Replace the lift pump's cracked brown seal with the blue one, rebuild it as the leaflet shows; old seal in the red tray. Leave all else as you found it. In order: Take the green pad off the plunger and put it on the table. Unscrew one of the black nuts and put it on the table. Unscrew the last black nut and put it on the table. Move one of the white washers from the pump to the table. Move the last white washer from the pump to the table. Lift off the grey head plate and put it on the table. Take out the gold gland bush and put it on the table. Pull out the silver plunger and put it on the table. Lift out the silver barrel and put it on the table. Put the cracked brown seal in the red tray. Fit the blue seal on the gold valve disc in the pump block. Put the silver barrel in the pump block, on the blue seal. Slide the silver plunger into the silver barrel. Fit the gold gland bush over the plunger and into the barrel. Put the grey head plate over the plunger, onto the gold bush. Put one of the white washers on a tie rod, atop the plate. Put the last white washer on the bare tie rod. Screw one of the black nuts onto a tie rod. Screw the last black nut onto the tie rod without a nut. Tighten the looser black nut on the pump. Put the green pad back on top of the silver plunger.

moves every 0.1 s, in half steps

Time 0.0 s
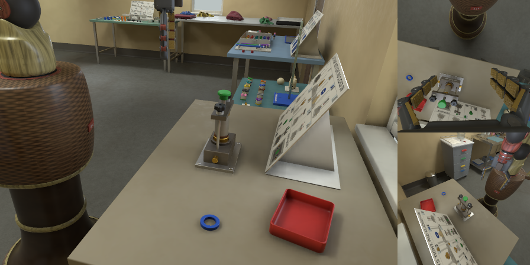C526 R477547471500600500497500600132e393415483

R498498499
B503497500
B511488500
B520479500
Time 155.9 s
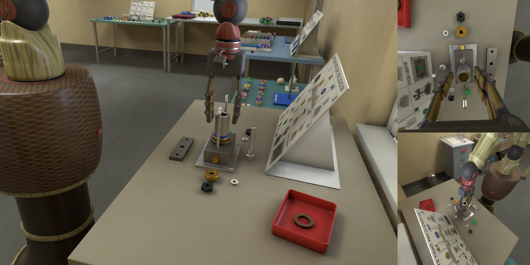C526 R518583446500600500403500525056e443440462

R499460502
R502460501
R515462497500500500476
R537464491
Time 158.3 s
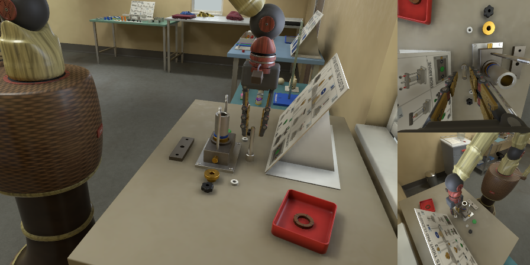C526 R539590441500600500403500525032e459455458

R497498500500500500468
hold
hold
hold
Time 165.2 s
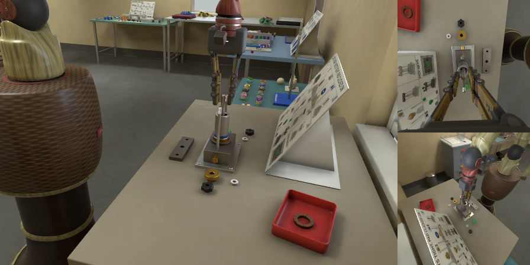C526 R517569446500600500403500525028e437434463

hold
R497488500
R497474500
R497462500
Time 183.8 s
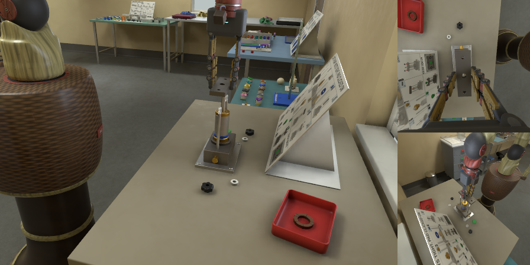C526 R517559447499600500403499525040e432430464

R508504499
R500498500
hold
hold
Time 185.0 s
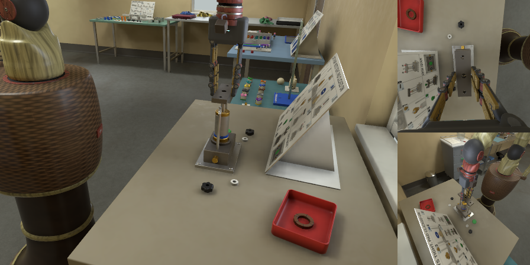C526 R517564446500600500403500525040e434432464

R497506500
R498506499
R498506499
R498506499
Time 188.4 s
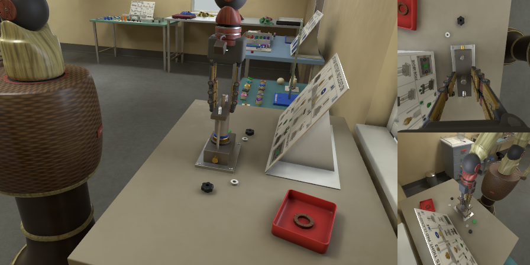C526 R517575446500600500403500525041e439437463

hold
hold
hold
R497494500
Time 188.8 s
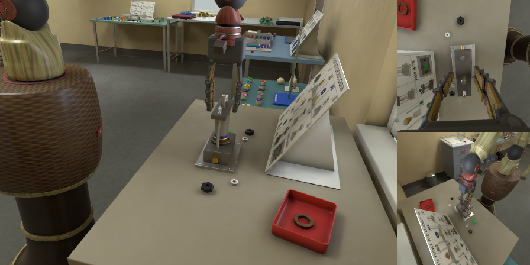C526 R517575446500600500403500525056e439437463

R497478498
R495460496
R497446498
R497446500
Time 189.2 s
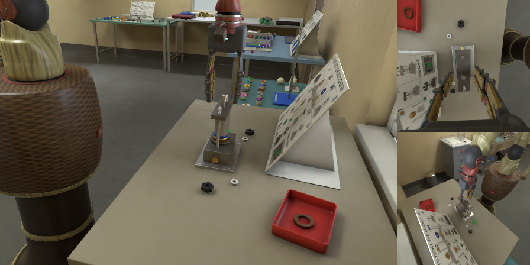C526 R517566446500600500403500525056e436433463

R504456508
R511470519
R523482543
R534490564500500500481
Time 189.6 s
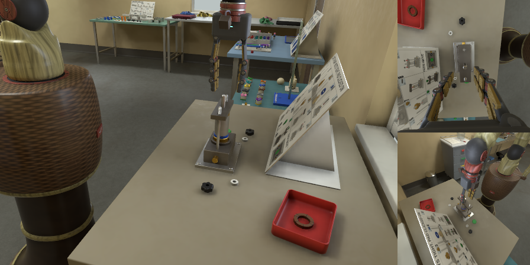C526 R521561452500600500403500525056e435432466

R547504580
R552524580
R552550570
R548570555
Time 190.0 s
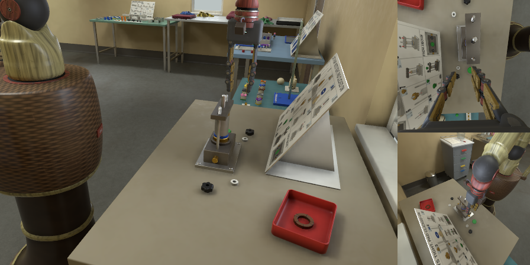C526 R532569468499600499403500525038e444438472

R540588536
R532596520
R522600507
R516596499
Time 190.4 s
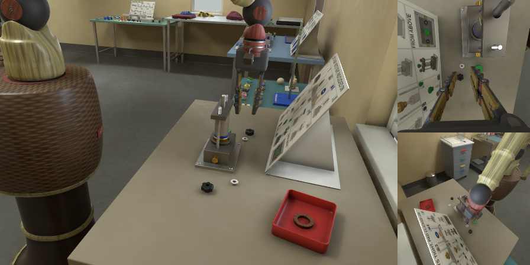C526 R539589472499600499403499525037e457451474

R508584496
R505570496
R502550497
R500534497
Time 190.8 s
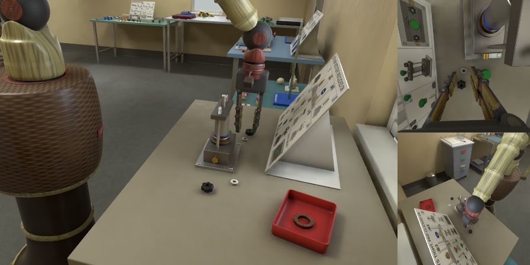C526 R540603472500600500403500525037e463460474

hold
R497502498
hold
hold
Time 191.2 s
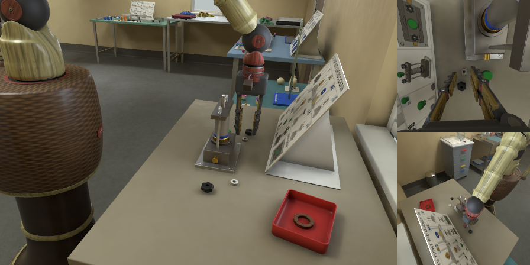C526 R540604472500600500403500525037e464462474

R498508499
R498518499
R497522500
R497516500
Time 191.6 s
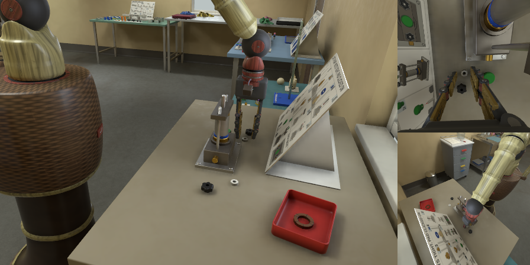C526 R540608472500600500403500525037e465464474

R497512500
R497508500
R497506500
R498504499
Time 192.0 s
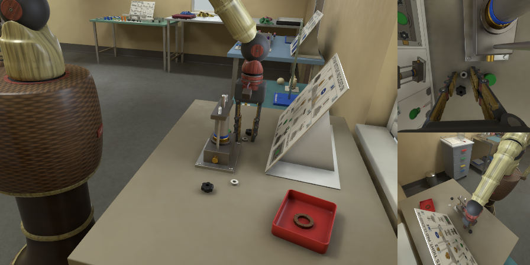C526 R540611472500600500403500525037e466466474

R498502499
hold
R498496499500500500473
hold
hold
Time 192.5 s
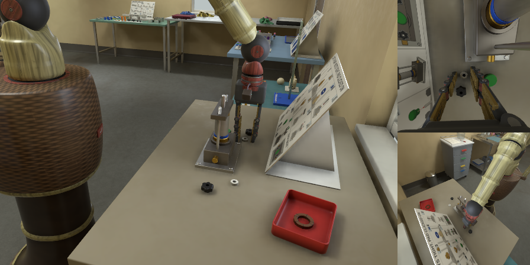C526 R540611472500600500403500525036e467466474

hold
hold
hold
hold
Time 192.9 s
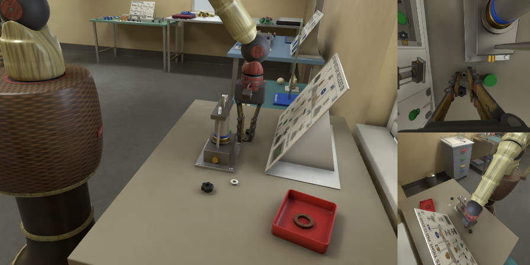C526 R540611472500600500403500525018e467466474

hold
hold
hold
R497494500
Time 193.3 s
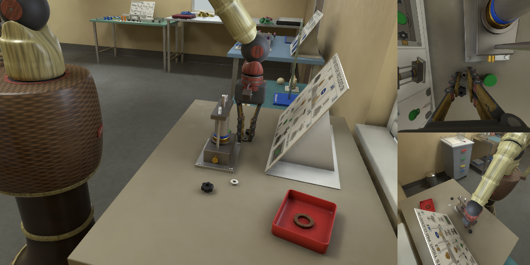C526 R540611472500600500403500525018e467466474

R498480499
R500460500
R498434499
R491418498
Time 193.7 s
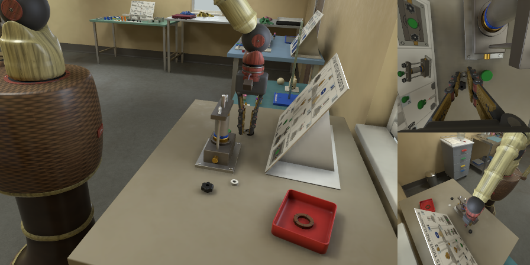C526 R540602472501600500403501525018e464461474

R486406499
R480404497
R476402492
R470402487
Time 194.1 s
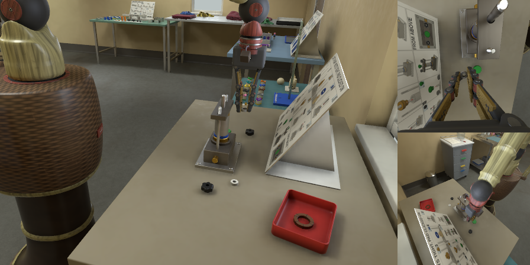C526 R536582471501600500403501525018e454448474

R463402482
R456406478
R451422472
R452442468
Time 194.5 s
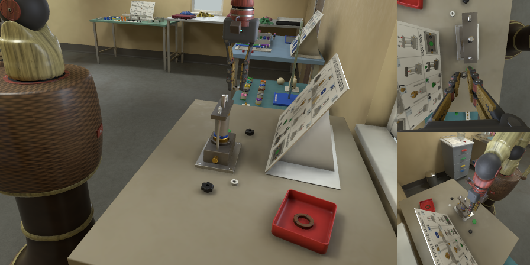C526 R527564466501600500403501525018e441436472

R454470464
R463492463
R475508470
R488512480
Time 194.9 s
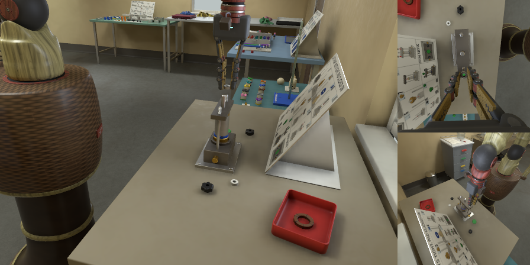C526 R521564460500600500403500525018e436432469

hold
R498500496
hold
hold
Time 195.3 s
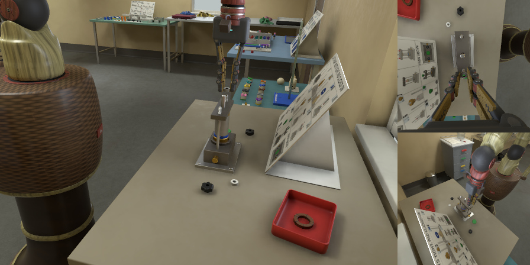C526 R520564459500600500403500525018e436433469

R497498500
R498504499
R500508497
R498508496
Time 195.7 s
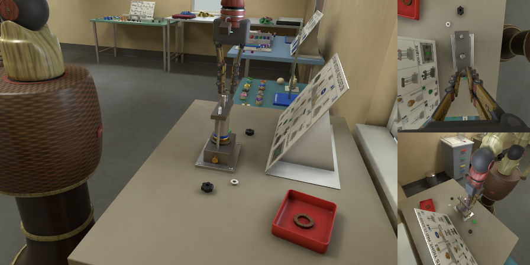C526 R521566459500600500403500525018e437433469

R498506496
R497504498
hold
R498500499
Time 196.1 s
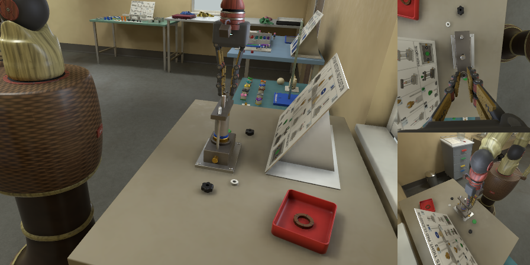C526 R521567458500600500403500525018e437434468

R498502499
R497506500
R497508500
R497512498
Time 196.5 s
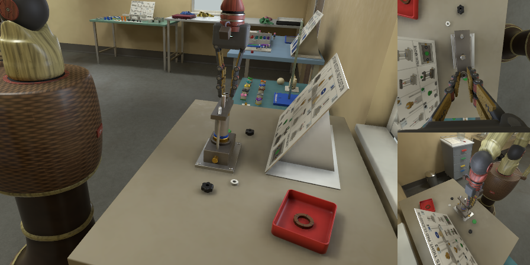C526 R521569458500600500403500525018e438434468

R496510495
R495508496
R495508496
R497510498
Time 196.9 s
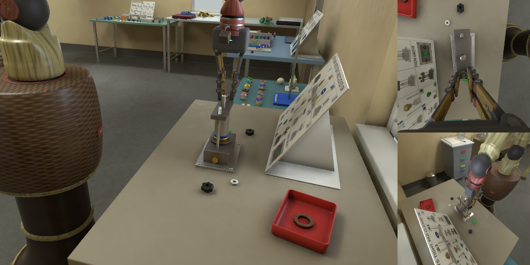C526 R521571458500600500403500525018e439435468

R498508496
hold
hold
hold
R498496499500500500500
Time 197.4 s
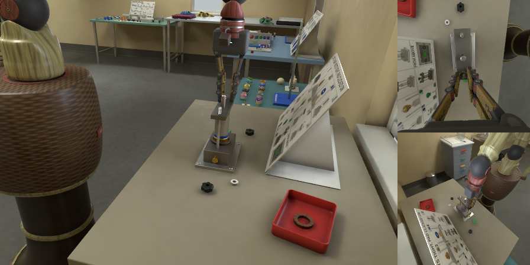C526 R521572458500600500403500525018e440436468

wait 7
R498496499500500500518
hold
hold
hold
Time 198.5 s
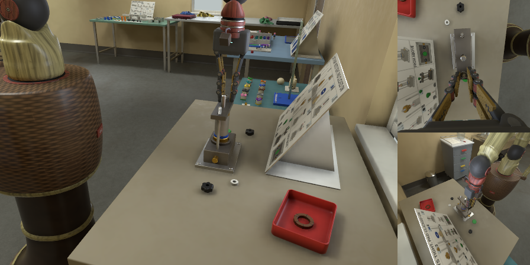C526 R521572458500600500403500525018e440436468

hold
R497498500
hold
hold
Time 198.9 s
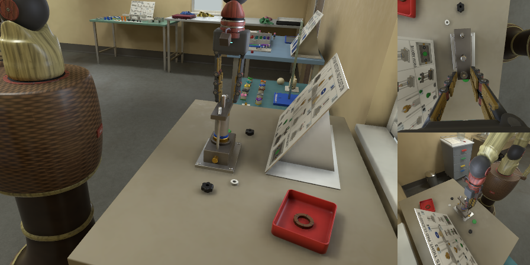C526 R521572458500600500403500525036e440436468

R497492500
R496476499
R498458499
R504446495498500499500
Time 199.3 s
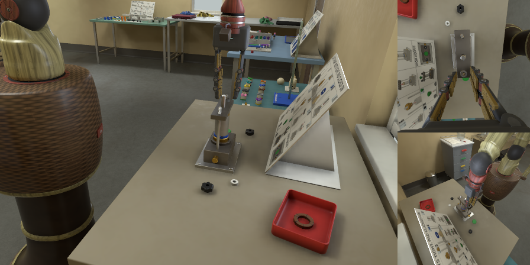C526 R521568458500600500403500525036e438434468

R514448488
R535462471
R550484455
R559510434
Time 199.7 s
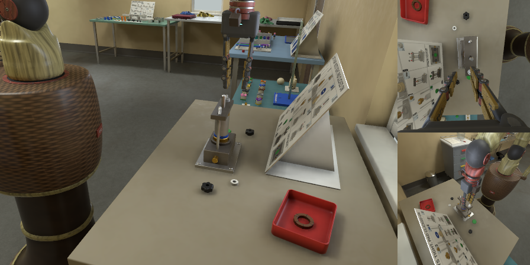C526 R527560453500600499403500525036e440435466

R556530422
R537548417
R517558419
R496568421
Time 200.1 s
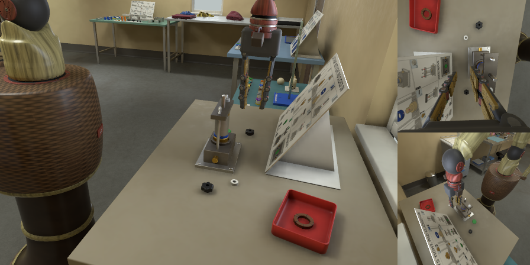C526 R536570436499600500403499525036e450444458

R486572421
R476576423
R471576430
R463574443
